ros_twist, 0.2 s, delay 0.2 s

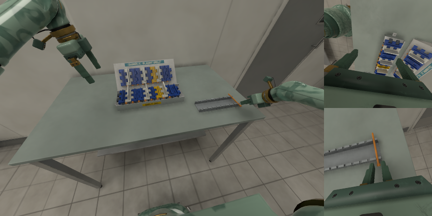R 516 -584 913, 57 1 -82, 0 -100 -1, 19. L 617 175 1128, 0 -21 -98, 100 0 0, 110. Base. Head -11 46. Camera 158 -16 1343, 68 -14 -72, -20 -98 0

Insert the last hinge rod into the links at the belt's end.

right_twist: {linear: {x: 0.002, y: 0.003, z: -0.048}, angular: {x: 0.00, y: -0.02, z: 0.00}}
right_gripper: {position: 0.019}
left_twist: {linear: {x: 0.000, y: 0.000, z: 0.000}, angular: {x: 0.00, y: 0.00, z: 0.00}}
left_gripper: {position: 0.110}
cmd_vel: {linear: {x: 0.000, y: 0.000}, angular: {z: 0.00}}
head: {pan: 0.00, tilt: 0.00}
